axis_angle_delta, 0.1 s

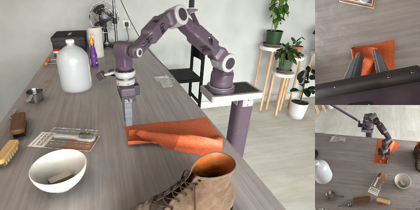R 572 204 78, 0 0 -100, 5 -100 0, 28. Camera 631 966 510, -19 -88 -44, -98 22 0

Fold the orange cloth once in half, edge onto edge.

position: -0.8 -2.3 -2.3; rotation: 0.00 0.00 -1.00 1.0; gripper: 3.4
